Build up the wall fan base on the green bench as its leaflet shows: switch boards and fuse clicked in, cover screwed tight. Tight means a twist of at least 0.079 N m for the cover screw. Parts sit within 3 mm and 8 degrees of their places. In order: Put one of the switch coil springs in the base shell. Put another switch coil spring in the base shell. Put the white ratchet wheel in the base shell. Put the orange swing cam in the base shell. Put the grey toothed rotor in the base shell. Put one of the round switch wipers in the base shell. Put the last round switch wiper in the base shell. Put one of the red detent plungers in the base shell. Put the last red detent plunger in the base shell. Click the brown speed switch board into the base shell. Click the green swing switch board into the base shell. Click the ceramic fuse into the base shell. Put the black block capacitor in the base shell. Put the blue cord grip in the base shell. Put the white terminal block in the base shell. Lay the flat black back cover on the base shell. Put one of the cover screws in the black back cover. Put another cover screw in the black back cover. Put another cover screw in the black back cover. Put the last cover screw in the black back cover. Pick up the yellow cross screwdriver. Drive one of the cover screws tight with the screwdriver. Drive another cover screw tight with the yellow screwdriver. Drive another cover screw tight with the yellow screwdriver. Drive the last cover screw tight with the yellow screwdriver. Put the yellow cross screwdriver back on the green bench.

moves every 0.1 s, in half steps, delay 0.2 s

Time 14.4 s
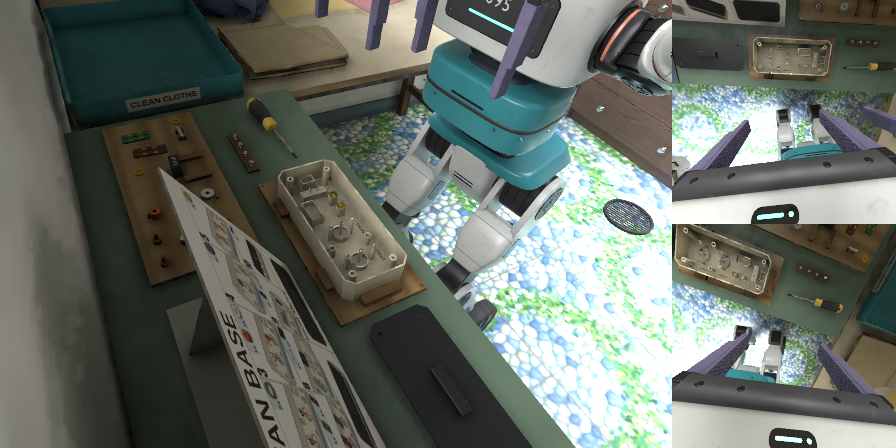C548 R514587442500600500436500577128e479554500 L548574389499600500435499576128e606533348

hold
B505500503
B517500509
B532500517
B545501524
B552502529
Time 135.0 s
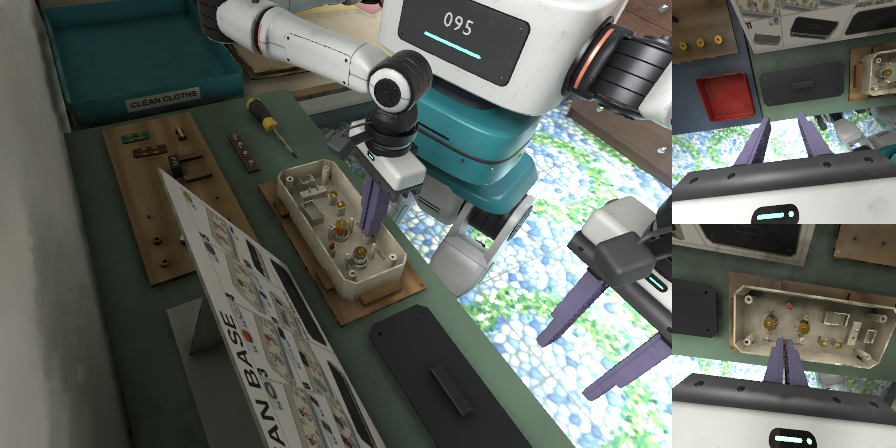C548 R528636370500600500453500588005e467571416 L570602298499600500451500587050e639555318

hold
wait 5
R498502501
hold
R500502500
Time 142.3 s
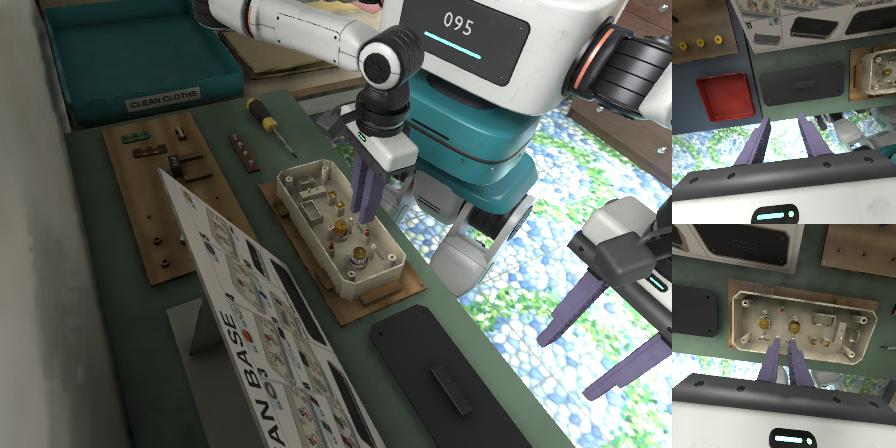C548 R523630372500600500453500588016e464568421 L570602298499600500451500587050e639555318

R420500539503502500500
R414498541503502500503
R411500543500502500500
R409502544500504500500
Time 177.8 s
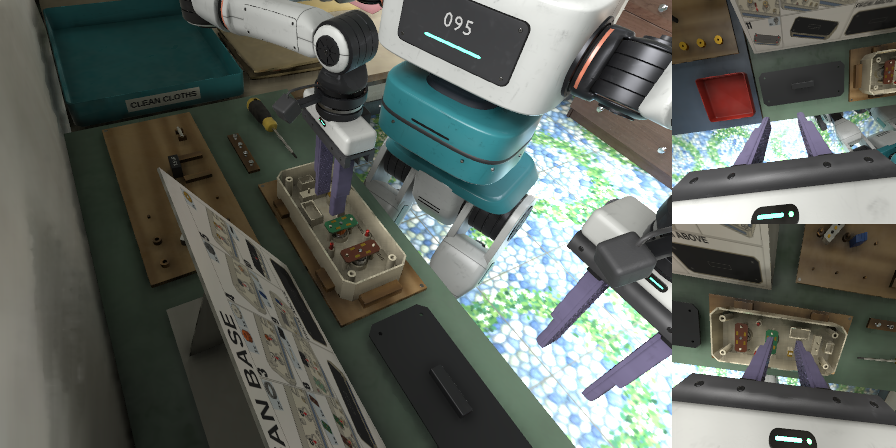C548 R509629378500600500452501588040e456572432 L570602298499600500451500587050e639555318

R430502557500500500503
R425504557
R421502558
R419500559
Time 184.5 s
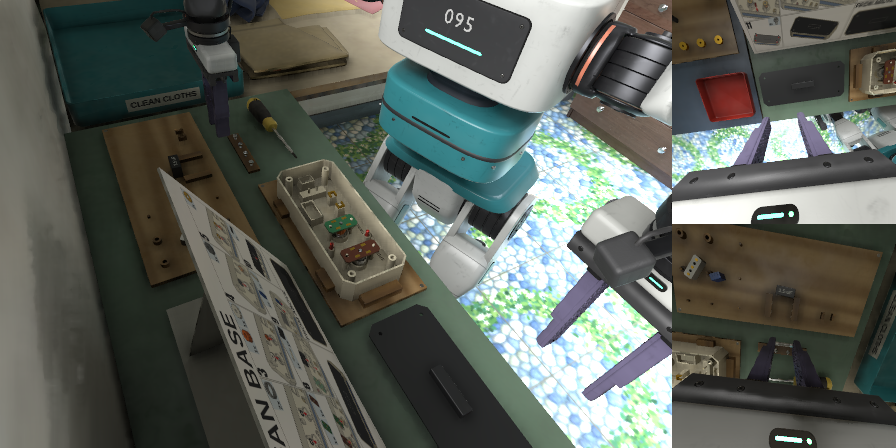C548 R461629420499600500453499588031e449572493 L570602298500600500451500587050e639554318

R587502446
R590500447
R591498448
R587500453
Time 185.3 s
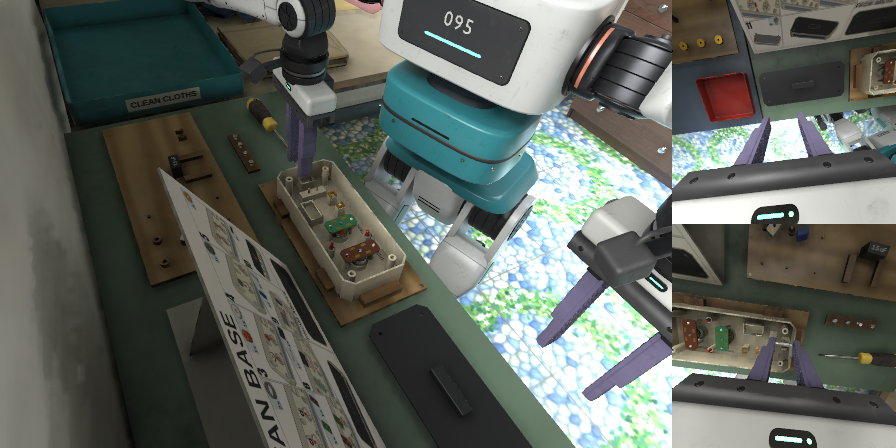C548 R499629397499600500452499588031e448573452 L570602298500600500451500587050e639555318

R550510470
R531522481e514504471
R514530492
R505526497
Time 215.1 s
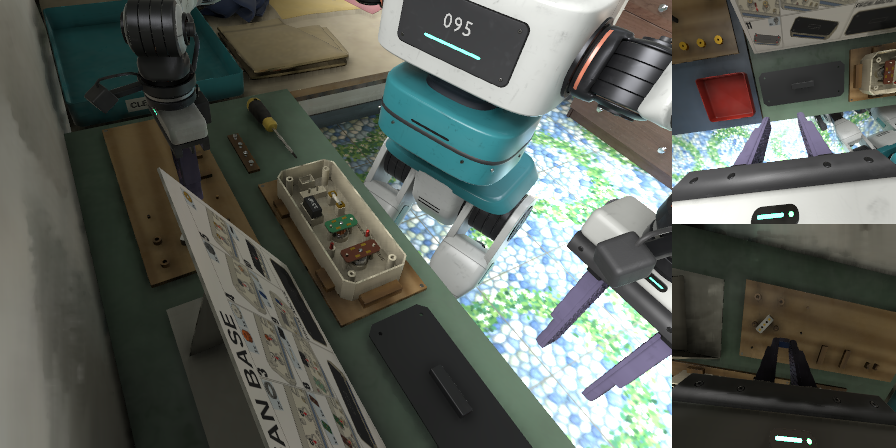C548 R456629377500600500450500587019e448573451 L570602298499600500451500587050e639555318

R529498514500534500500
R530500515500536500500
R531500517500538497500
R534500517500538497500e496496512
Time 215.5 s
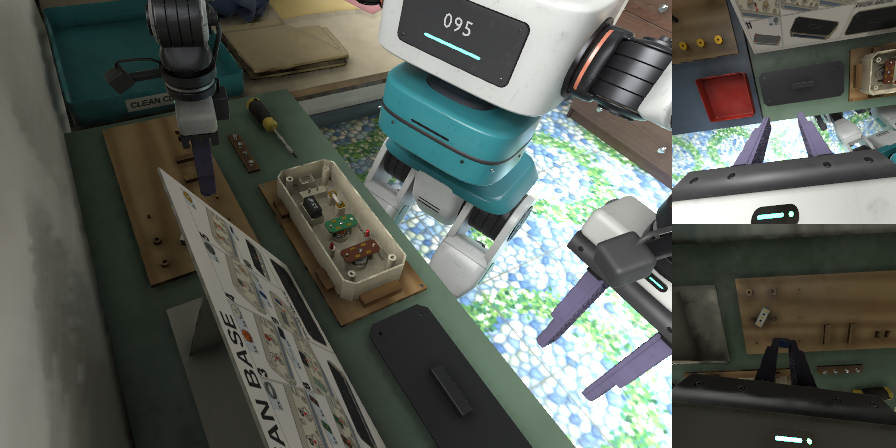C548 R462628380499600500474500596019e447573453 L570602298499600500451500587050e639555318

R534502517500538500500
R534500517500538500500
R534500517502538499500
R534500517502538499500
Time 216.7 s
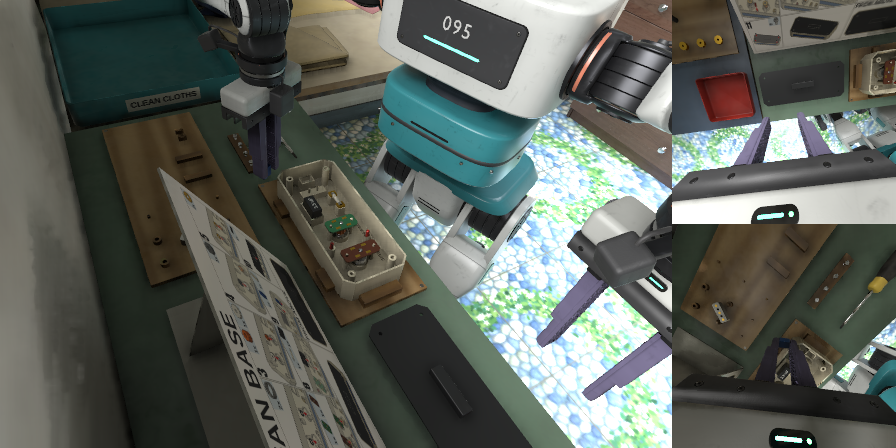C548 R483628392500600500557500582019e447572457 L570602298499600500451500587050e639556318

R532502514502530499500
R532502514502528499500
R530502515500524500500
R528500515500522500500
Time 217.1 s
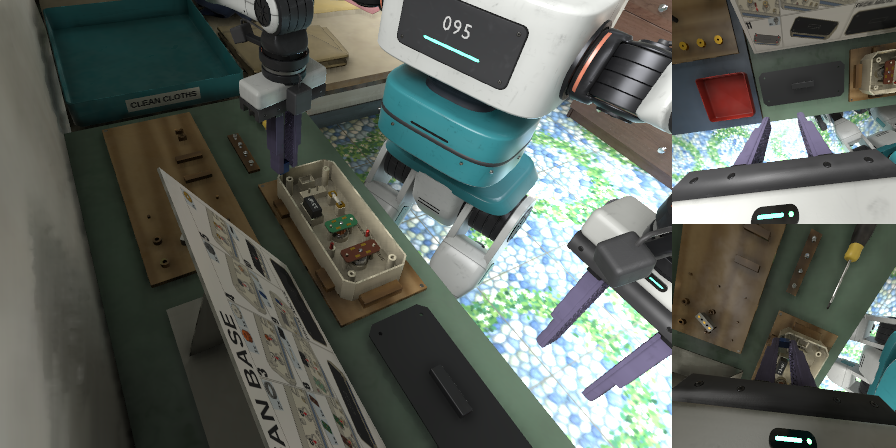C548 R490628395500600500575500567019e447572456 L570602298500600500451500587050e639556318

R525500512500520500500
R522502511499516498500
R521506512500512497500
R519512509502510499500
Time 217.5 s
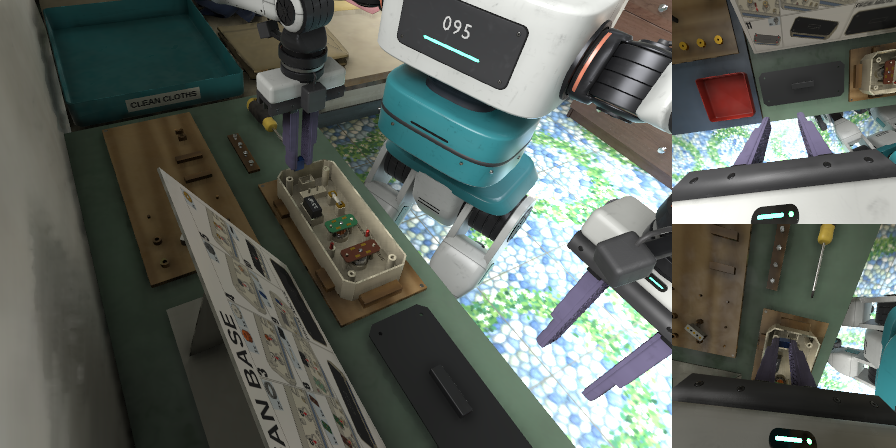C548 R496628398500600500584500554019e447572455 L570602298499600500451500587050e639556318

R515518507500506500500
R510520503
R503518500500502500500
R500516500
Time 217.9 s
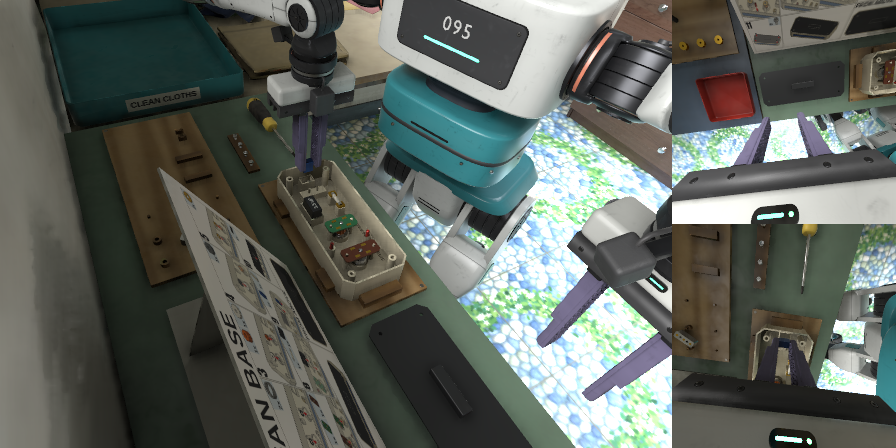C548 R500631400500600500588500548019e447573454 L570602298499600500451500587050e639556318

R500514500
R500510500
R500508500
R500506500
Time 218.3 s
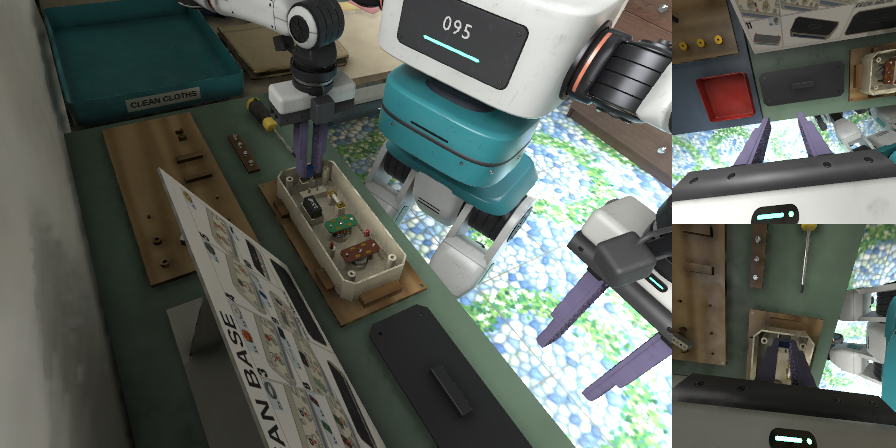C548 R500634400500600500588500548019e447575454 L570602298499600500451500587050e639556318

R500504500
hold
hold
hold
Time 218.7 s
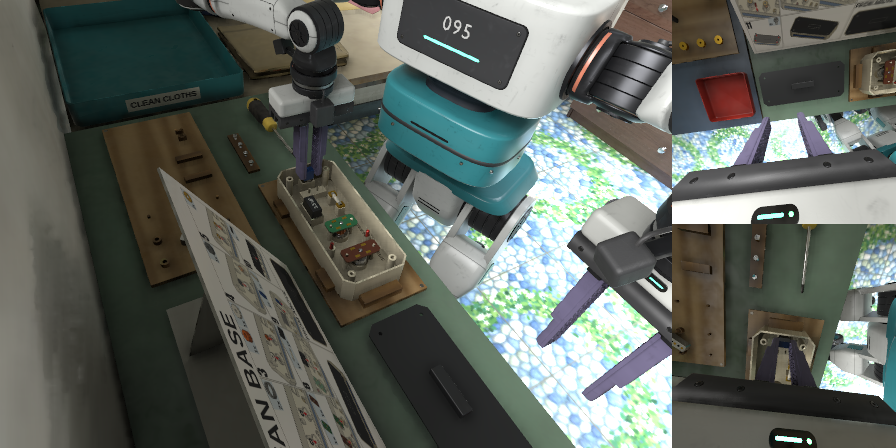C548 R500636400500600500588500548019e447576454 L570602298499600500451500587050e639556318

R498500501
R497502502
R497504502
hold
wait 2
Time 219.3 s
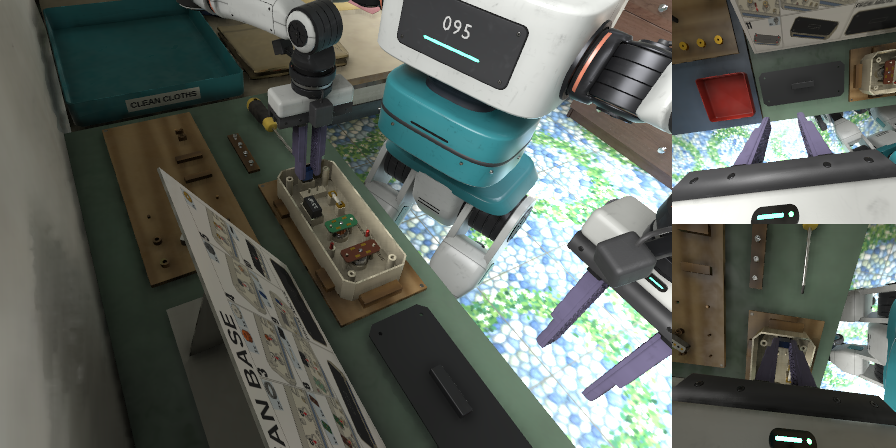C548 R499636400500600500588500548019e447576455 L570602298499600500451500587050e639556318

hold
R499502498
R499504498
R500504500
R501504502
R501506502
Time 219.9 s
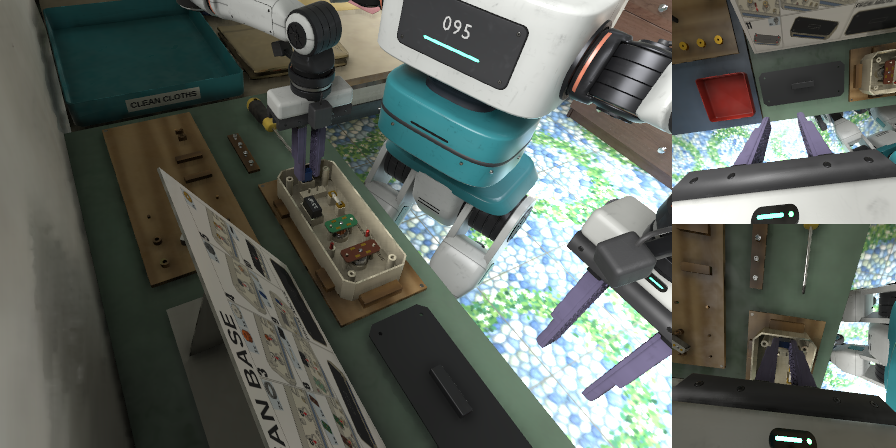C548 R499637400500600500588500548019e447577455 L570602298499600500451500587050e639556318

R498506501
R498504501
R500504500
R500504500
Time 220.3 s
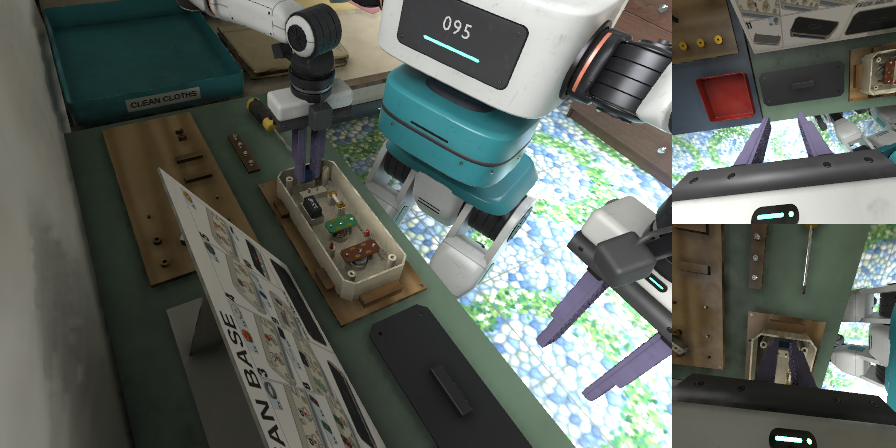C548 R499638400500600500588500548019e447577455 L570602298499600500451500587050e639556318

R500504500
R500504500
R500504500
R500504500
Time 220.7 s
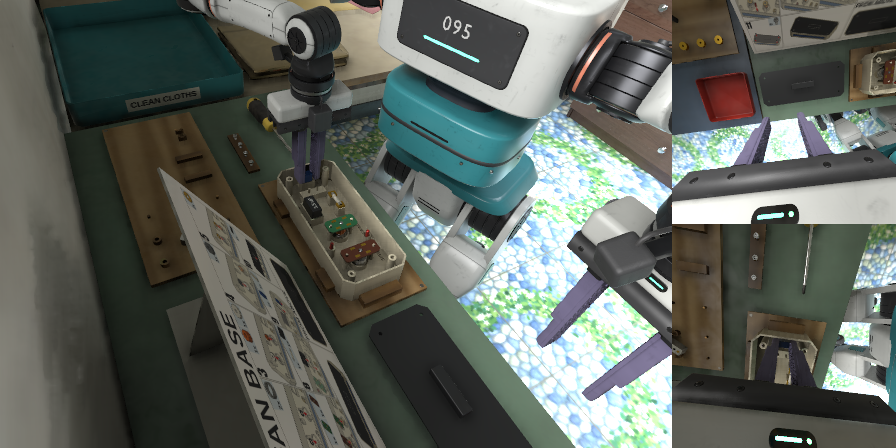C548 R499638400500600500588500548019e447578455 L570602298499600500451500587050e639556318

hold
R500502500
R500504500
hold
R500500500
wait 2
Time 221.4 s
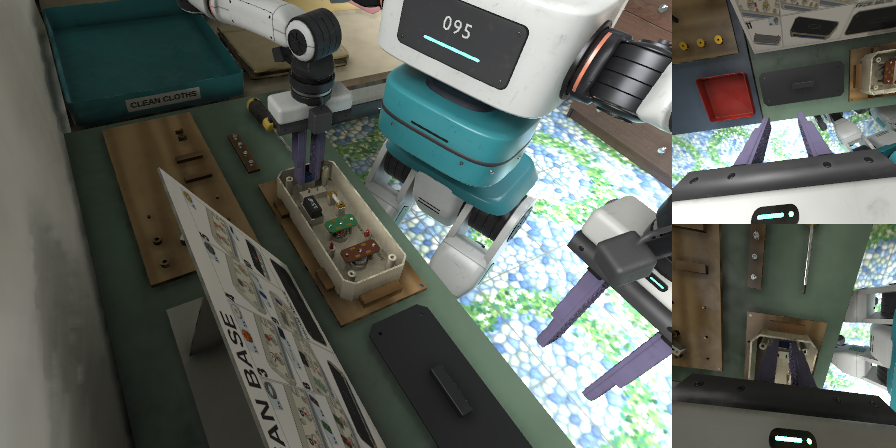C548 R499639400500600500588500548019e447578455 L570602298499600500451500587050e639556318

hold
hold
hold
R500500500500500500514
hold
R499498498500500500505
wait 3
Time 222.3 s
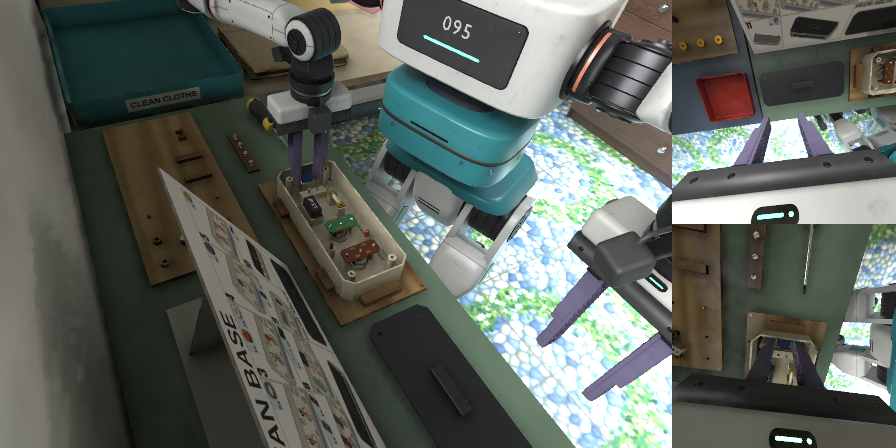C548 R499639400500600500588500548033e447578455 L570602298499600500451500587050e639556318

hold
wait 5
R501498502
R501494502
R500488500
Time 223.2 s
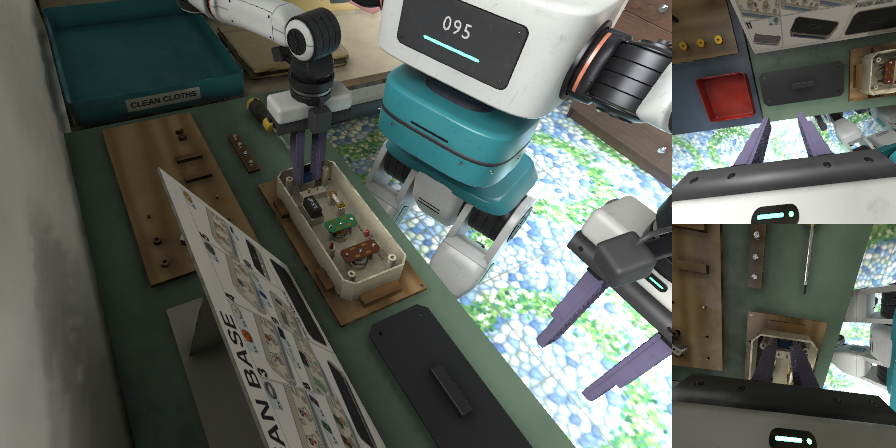C548 R499639400500600500588500548024e447578455 L570602298499600500451500587050e639556318

R500484500
R500478500
R499474498
R497472495
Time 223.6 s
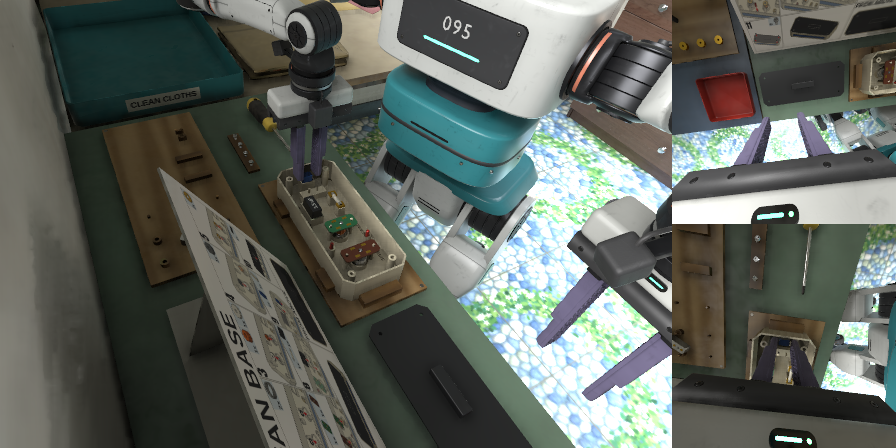C548 R499636400500600500588500548024e447577455 L570602298499600500451500587050e639556318

R493472493500498500500
R481476487500494500500
R472484481500492500500
R467494474500488500500
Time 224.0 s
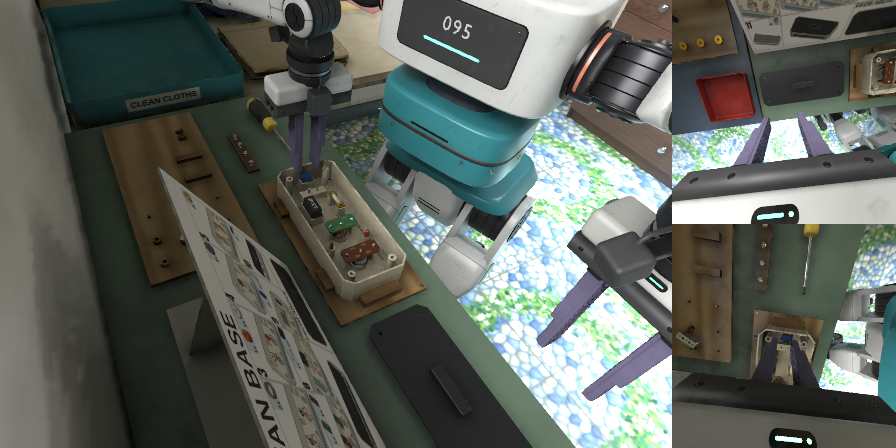C548 R497629399500600500587500549024e447573455 L570602298499600500451500587050e639556318

R463500472500484500500
R461502469500480500500
R459500466498476501500
R459500463500472503500
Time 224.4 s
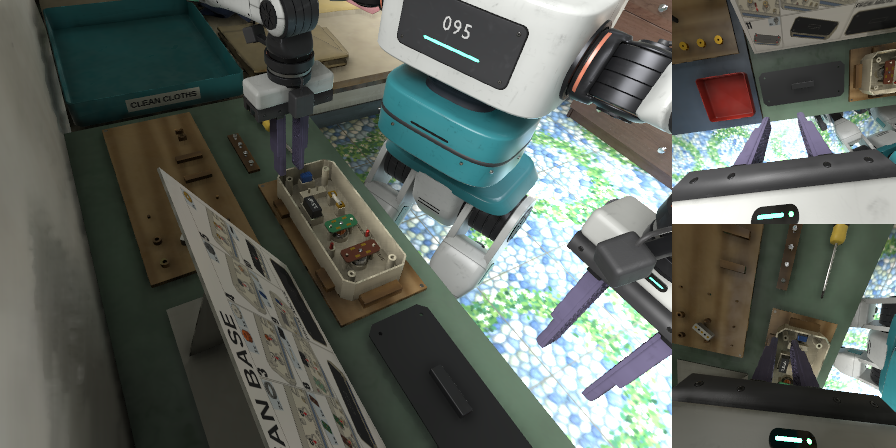C548 R490628393501600500582499558024e447573455 L570602298499600500451500587050e639556318

R459500463501472502500
R458500461500470500500
R456498462498468501500
R459498463498468501500
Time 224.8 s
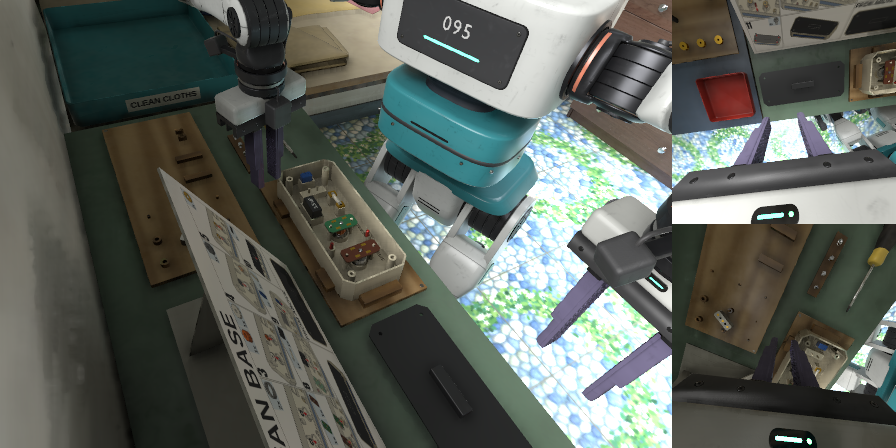C548 R482628385500600501568499573024e448574452 L570602298499600500451500587050e639556318

R458500464498468501503
R456500465498468501500
R455500463498468501500
R456500465498468501500
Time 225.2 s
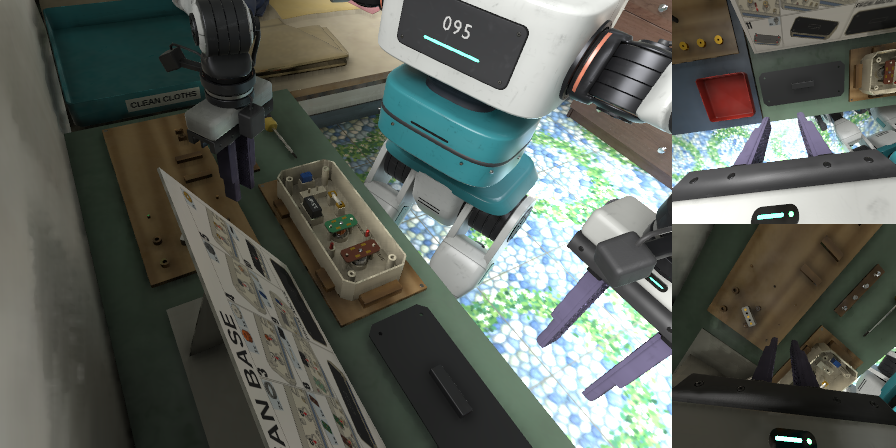C548 R472628377500600500548500588024e449573449 L570602298499600500451500587050e639556318

R460502467498470501496
R461502469498474501500
R464502469500476500495
R469510473500478500500
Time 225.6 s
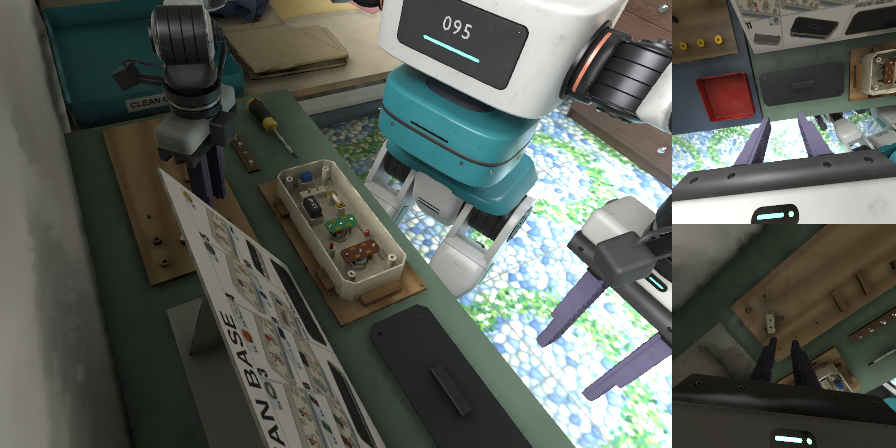C548 R463628370500600500526500597027e450573445 L570602298499600500451500587050e639556318

R473520480498482501500
R482528488500488503500
R492532496500492503500
R499532498498494501500
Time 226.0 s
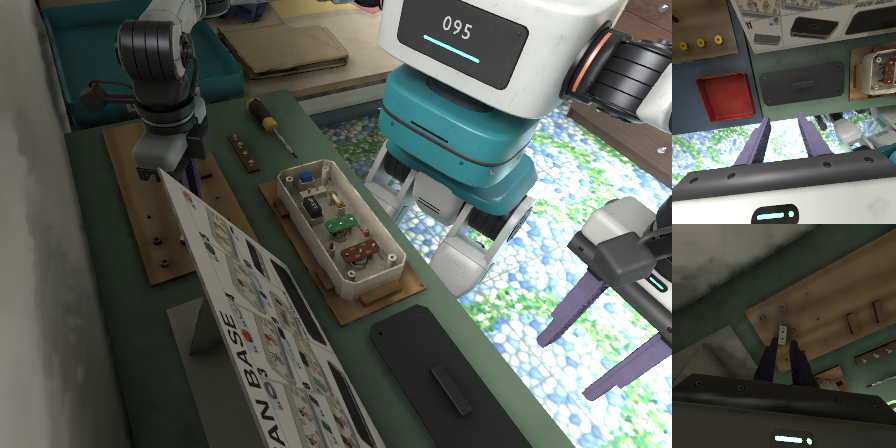C548 R457631365501600500511500599022e452573440 L570602298499600500451500587050e639556318

R498528501
R500522500
R500516500
R502510499
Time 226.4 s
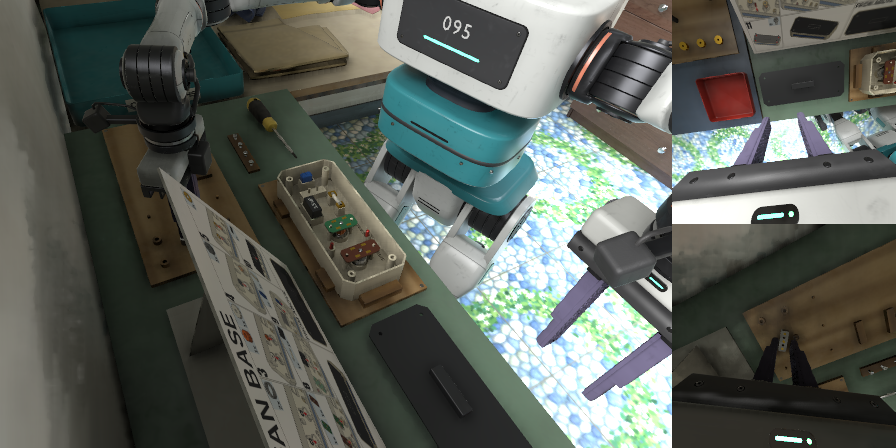C548 R456638364500600500507500600022e452576440 L570602298499600500451500587050e639556318

R502508499
hold
hold
hold
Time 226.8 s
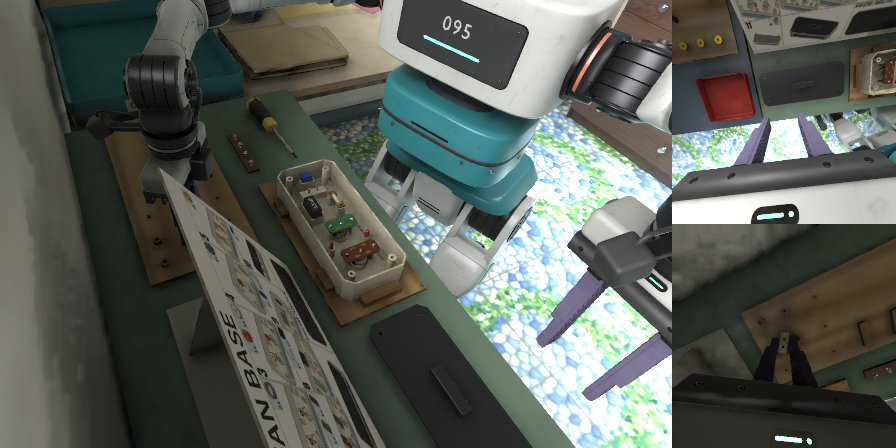C548 R456640364500600500508500600022e452578440 L570602298499600500451500587050e639556318

R500502500
R500506500
R501510502
R501512502
R500510500
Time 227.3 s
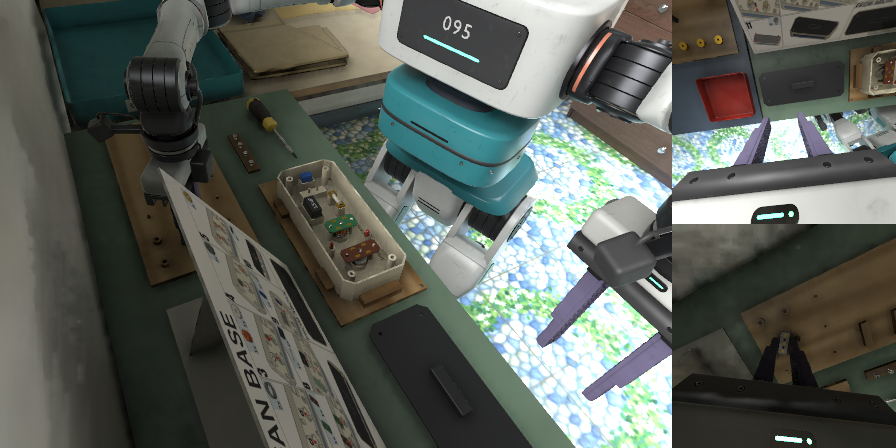C548 R456641364500600500508500600022e452578440 L570602298499600500451500587050e639556318

R500506500
R500506500
R500508500
R500500500
hold
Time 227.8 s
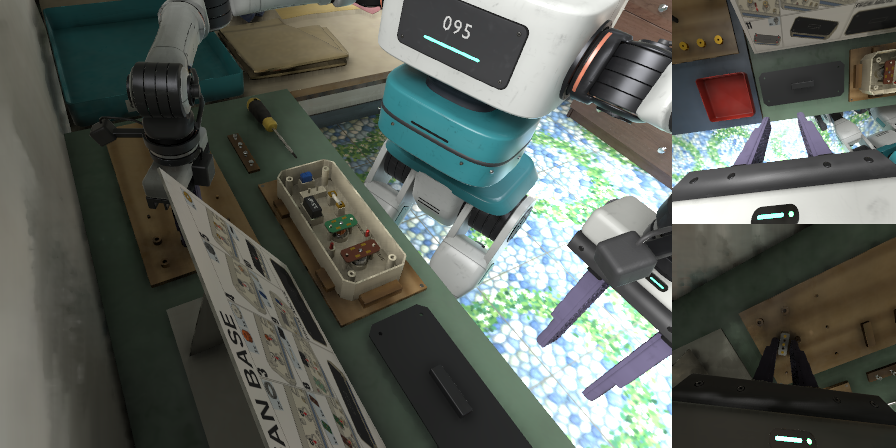C548 R457643364500600499508501600022e452579440 L570602298499600500451500587050e639556318

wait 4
R500500500500500500496
hold
R499500498
hold
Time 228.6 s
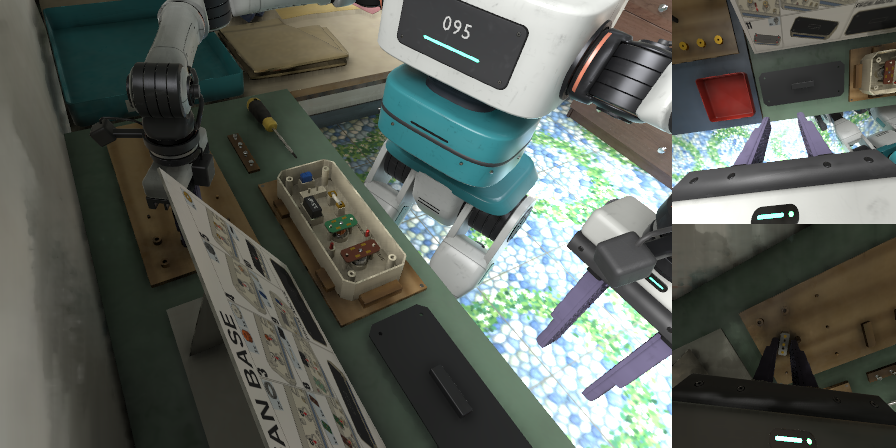C548 R457643364500600499508501600022e452579440 L570602298499600500451500587050e639556318

R502500499
hold
hold
R500502500
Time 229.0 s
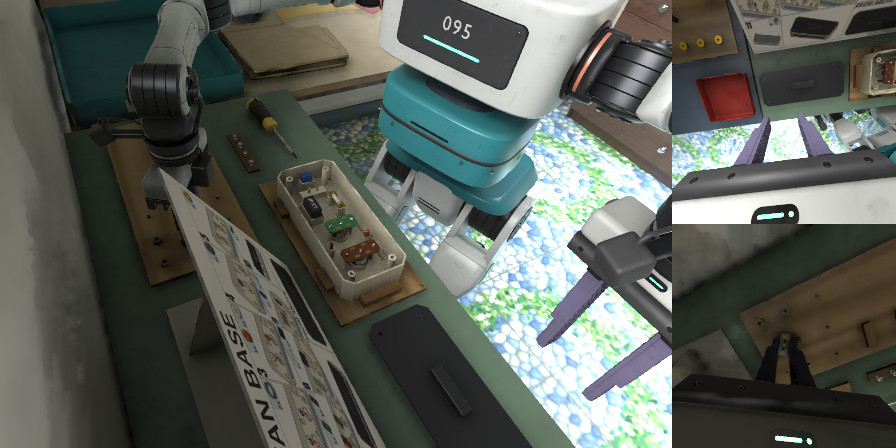C548 R457643364500600500508501600018e452579440 L570602298499600500451500587050e639556318

hold
R500502500
R499502498
R499504498
hold
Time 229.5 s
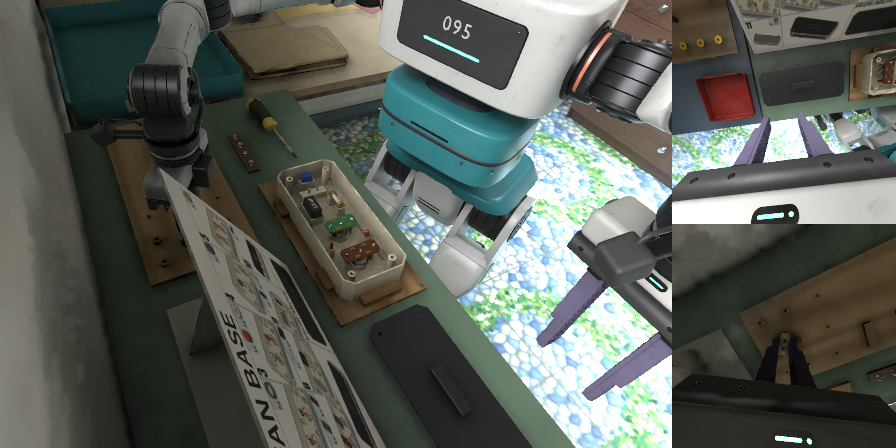C548 R457643364500600499508501600018e452579440 L570602298499600500451500587050e639556318

R500502500
R500502500
hold
hold
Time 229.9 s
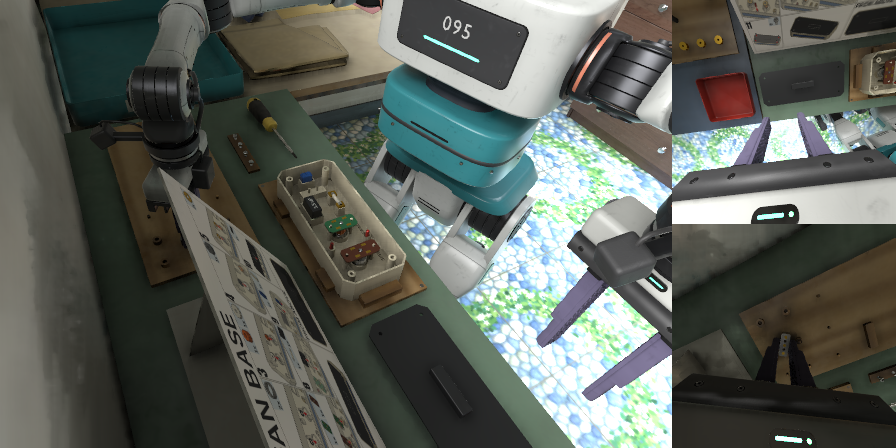C548 R457644364500600499508501600018e452579440 L570602298499600500451500587050e639556318

hold
R500500500500500500482
hold
hold
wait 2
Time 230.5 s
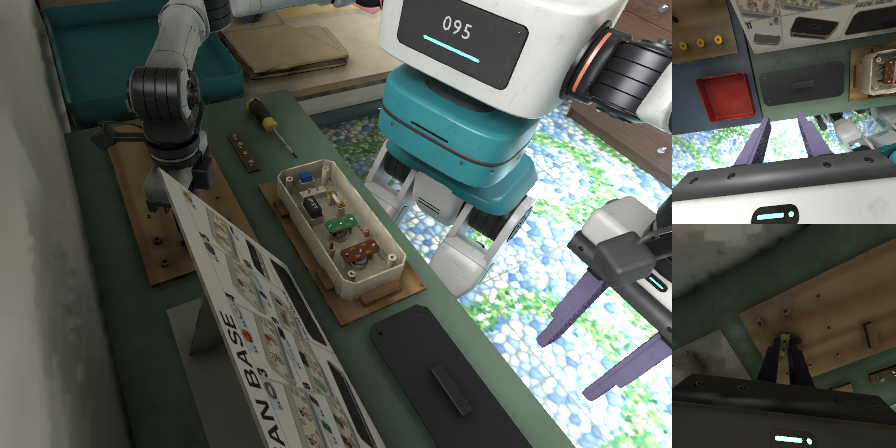C548 R457644364500600499508501600015e452579440 L570602298499600500451500587050e639556318

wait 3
R500492500
R501482502
R501466502
R503454500502498499500
R511444505502490499500
